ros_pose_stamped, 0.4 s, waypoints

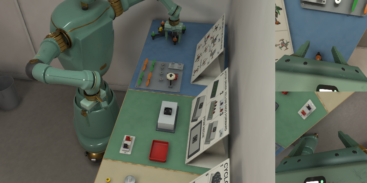R 539 -435 1067, 0 0 -100, 0 -100 0, 110. L 414 413 964, -1 1 -100, -95 -31 1, 75. Base. Camera 1234 -984 2006, -46 56 -68, 80 60 -4
right_pose: {position: {x: 0.5391, y: -0.4347, z: 1.0665}, orientation: {x: 1.000, y: 0.000, z: 0.000, w: 0.000}}
right_gripper: {position: 0.1100}
left_pose: {position: {x: 0.4143, y: 0.4134, z: 0.9636}, orientation: {x: 0.809, y: -0.588, z: -0.005, w: 0.000}}
left_gripper: {position: 0.0746}
base: {forward: 0.0000, left: 0.0000, turn_left: 0.000}

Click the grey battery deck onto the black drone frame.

right_pose: {position: {x: 0.5392, y: -0.4348, z: 1.0665}, orientation: {x: 1.000, y: 0.000, z: 0.000, w: 0.000}}
left_pose: {position: {x: 0.5102, y: 0.2981, z: 0.9431}, orientation: {x: 0.836, y: -0.549, z: -0.001, w: -0.001}}
left_gripper: {position: 0.0816}
base: {forward: 0.0002, left: -0.0001, turn_left: 0.000}
